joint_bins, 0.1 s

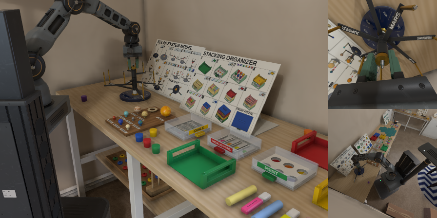R joints 42 38 82 0 60 125, 452 -359 935, 0 0 -100, -22 98 0, 27. Torso joints 469. Base. Camera -1048 -607 1285, 93 6 -37, 5 -100 -2

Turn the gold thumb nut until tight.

128 128 128 128 128 128 115 128 128 128 128
